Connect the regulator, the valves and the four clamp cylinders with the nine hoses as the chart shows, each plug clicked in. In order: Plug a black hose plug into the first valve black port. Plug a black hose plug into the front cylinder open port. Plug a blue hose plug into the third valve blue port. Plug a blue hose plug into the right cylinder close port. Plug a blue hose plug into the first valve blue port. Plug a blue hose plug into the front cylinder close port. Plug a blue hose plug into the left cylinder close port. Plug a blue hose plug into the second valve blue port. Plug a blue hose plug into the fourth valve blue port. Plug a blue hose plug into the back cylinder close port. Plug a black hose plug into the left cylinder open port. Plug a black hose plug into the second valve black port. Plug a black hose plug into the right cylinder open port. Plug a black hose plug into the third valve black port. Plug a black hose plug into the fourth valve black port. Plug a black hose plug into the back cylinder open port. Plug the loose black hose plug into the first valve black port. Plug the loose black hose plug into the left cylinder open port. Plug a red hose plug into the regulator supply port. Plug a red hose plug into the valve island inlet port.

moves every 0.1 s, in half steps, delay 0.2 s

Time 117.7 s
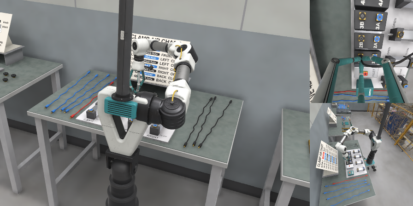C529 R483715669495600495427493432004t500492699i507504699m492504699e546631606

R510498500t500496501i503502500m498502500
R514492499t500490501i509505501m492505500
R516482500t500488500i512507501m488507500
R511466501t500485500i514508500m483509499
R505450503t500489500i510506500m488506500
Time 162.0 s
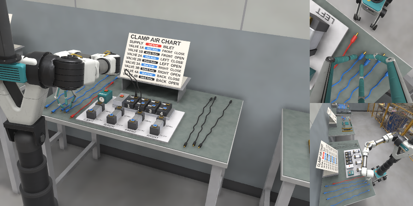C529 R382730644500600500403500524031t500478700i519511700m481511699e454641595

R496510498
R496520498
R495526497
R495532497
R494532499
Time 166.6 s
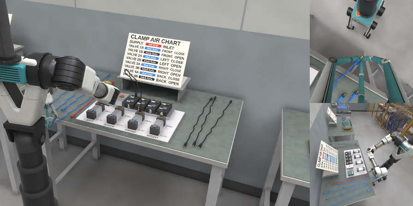C529 R366739601499600499403500524005t500486698i505502697m494504697e452675578

Rt500503499i500498500m501497499
Rt500499500i501500500m499500500
Rt500499500i501501500m499500500
Rt500499500i502501500m498501500
Rt500498500i503501500m497501500
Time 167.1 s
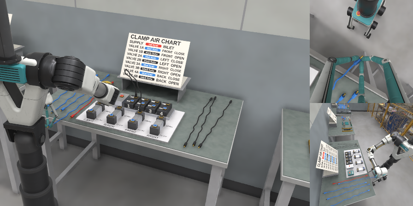C529 R366739601500600500403500524007t500485699i506503697m494504697e452675578

Rt500494500i507504501m492504501
Rt500491500i511507501m489506501
Rt500494501i510506502m491505502
Ri507504501m494503501
R499498498
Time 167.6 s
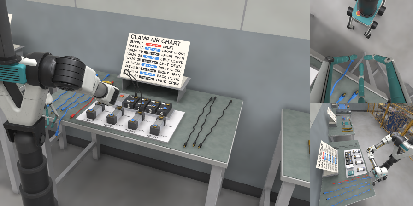C529 R366739601500600500403500524024t500478699i514508698m485509698e452675578

R500498500497494503500i502501500
R501498504494488502500
R503502510489476506500
R506504513486468509500
R507506515485464510500m499501501
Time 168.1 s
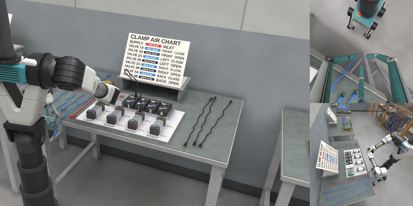C529 R367739602499600498402499520035t500475700i521512699m480512699e453674578

R508506517483462511500
R508506517483460511500
R505506516483462511500
R503504513486466509500
R500504510489474506500
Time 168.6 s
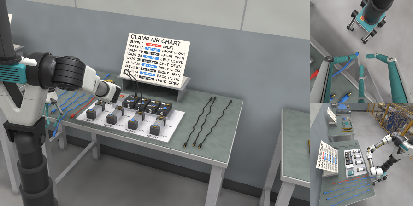C529 R368740604494599485400493494036t500475700i521512699m478513700e454673579

R499502506
R498502501497492503500
R499500498
hold
hold
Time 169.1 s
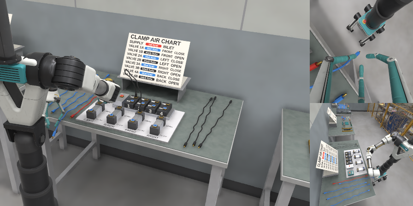C529 R369741606493597479403489480036t500475700i521512699m478513700e453672581

hold
hold
hold
R502504499t500501500m501499500
R506512501501500504500t500502500i499500500m502499500
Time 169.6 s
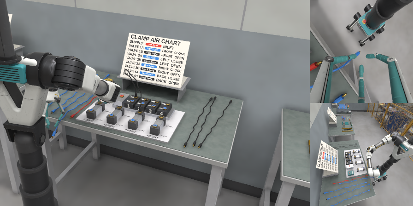C529 R369741606493597478403488480036t500475700i521512699m478513700e453672580

R513524503500500510500t500504499i495497499m506496498
R515532506499500514500t500502500i499499500m502499500
R519536508498500517500t500503499i498499499m503498499
R516536507498500517500t500507498i493496498m508495498
R515532506t500501500i499500500m501499500
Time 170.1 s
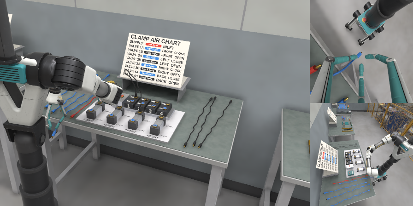C529 R370745606487597478404483480029t500479699i519510699m482510699e456673578

R511524504501500507500t500505499i492496498m508496498
R507518502t500498502i502501502m497502502
Rt500503500i496498500m505497499
R500506500t500498501i503502502m495503502
Rm497502501
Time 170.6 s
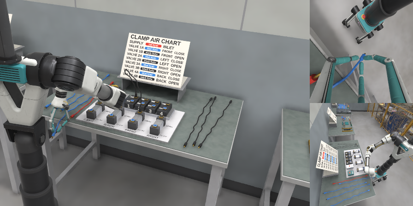C529 R373751608481595477405476480019t500483699i514508698m488507699e460676574

R499500498
Rt500500501
Rt500501500
Rt500502500i498499500m502498500
Rt500506500i496497500m504497500
Rt500505500m504497500
Rt500505500i496497500m505498500
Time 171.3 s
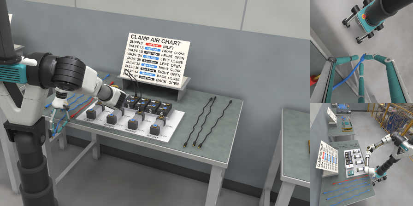C529 R373752608481595478405476480021t500483699i515509699m485509700e461677574

Rt500505500i496498500m505498500
Rt500505500i496498500m505498500
Rt500501499i498499499m502499499
Rt500508497i490494496m511493496
Rt500509497
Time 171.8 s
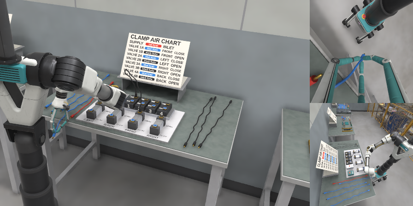C529 R373752608481596478405476480007t500491700i509505700m491506700e461677574

hold
hold
hold
R496478495503498497500
R495454491508494494500
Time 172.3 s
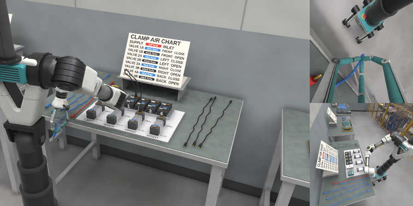C529 R373752608481596478405476480004t500492700i506503698m492505700e461677574

R491418486516490487500
R489394480520486484500
R487376477525484483500
R487370474525484483500
R487368474523482484500
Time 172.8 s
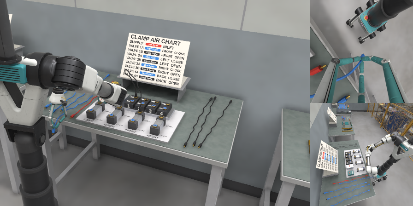C529 R373741607486598484405482474003t500492700i506503698m492505700e461672577

R487368477520480486500e482420554
R488366479517476489500e488398558
R489364480515472493500e495374558
R493364482513468497500e503360552
R495364484512466498500e507362541
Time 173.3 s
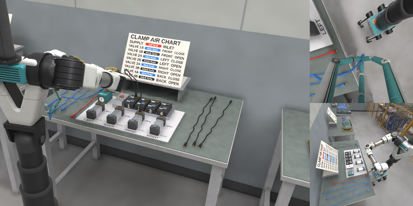C529 R371715603497600499408497460003t500492700i506503698m492505700e459658587

R496368483510466500500e508364529
R496368483510466500500e508370519
R496368483508466501500e509380511
R496366483510464502500
R495366484510464502500
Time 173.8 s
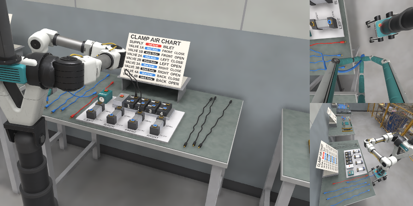C529 R371687600498600508420503440003t500492700i506503698m492505700e459629596

R492368483511464501500e508392494
R492368481511466501500e507390489
R494368479511466501500e512376480
R494368479510466502500e514394476
R496370483508464501500
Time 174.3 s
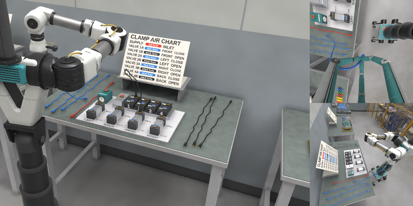C529 R370660598494599515438508422003t500492700i506503698m492505700e460607596

R493372485510464500500e510412471
R491374486511466501500e509412467
R494392487510470502500e512426470
R497416487507476502500e512452477
R501448492e510478487
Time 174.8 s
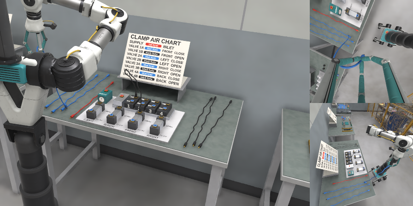C529 R369636595489598519456512411003t500492700i506503698m492505700e462586591

hold
R497490497502498499500
hold
hold
R496500498
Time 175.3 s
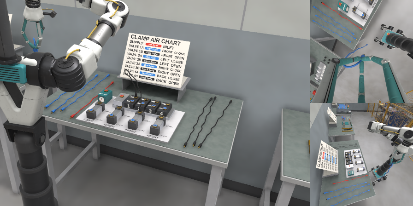C529 R369623594486597521468515406003t500492700i506503698m492505700e463580588

hold
hold
R496500498
R496500498
R496500498
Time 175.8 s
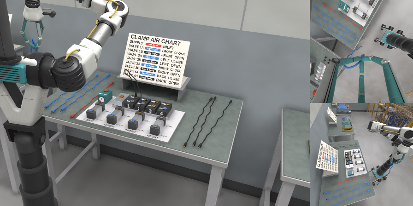C529 R369623594486597521468516406003t500492700i506503698m492505700e462580588

hold
hold
hold
hold
hold
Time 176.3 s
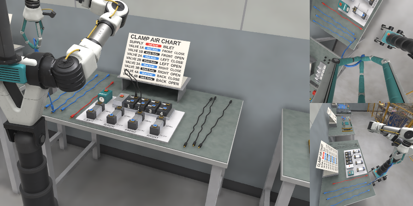C529 R368623594486597521468516406003t500492700i506503698m492505700e462580588

hold
hold
hold
hold
hold
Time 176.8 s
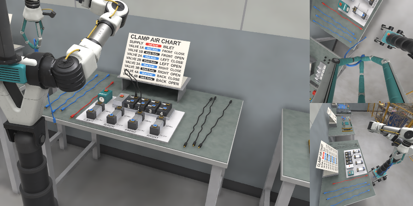C529 R368623594486597521468516406003t500492700i506503698m492505700e462580588

hold
hold
hold
hold
hold
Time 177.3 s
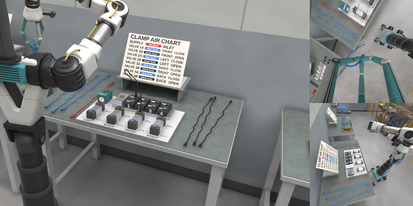C529 R368623594486597521468516406003t500492700i506503698m492505700e462580588

hold
hold
hold
hold
hold
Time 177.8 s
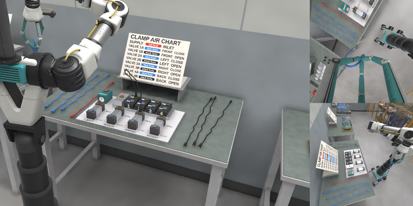C529 R368623594486597521468516406003t500492700i506503698m492505700e462580588

hold
hold
hold
hold
hold
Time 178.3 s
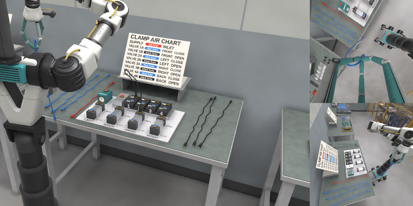C529 R368623594486597521468516406003t500492700i506503698m492505700e462580588

hold
hold
hold
hold
hold
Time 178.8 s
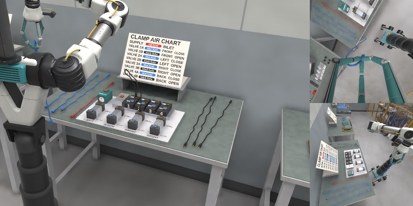C529 R368623594486597521468516406003t500492700i506503698m492505700e462580588

hold
hold
hold
hold
hold
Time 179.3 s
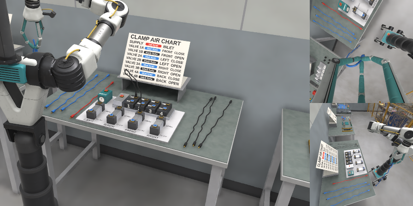C529 R368623594486597521468516406003t500492700i506503698m492505700e462580588

hold
hold
hold
hold
hold
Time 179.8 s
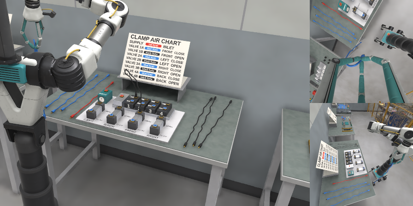C529 R368623594486597521468516406003t500492700i506503698m492505700e462580588

hold
hold
hold
hold
hold
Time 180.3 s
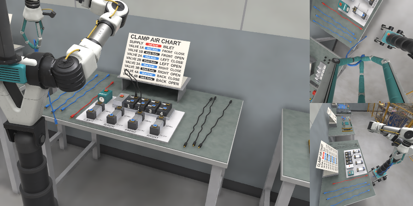C529 R368623594486597521468516406003t500492700i506503698m492505700e462580588

hold
hold
hold
hold
hold
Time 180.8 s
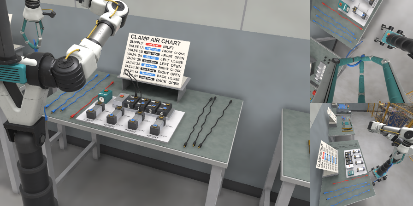C529 R368623594486597521468516406003t500492700i506503698m492505700e462580588

hold
hold
hold
hold
hold
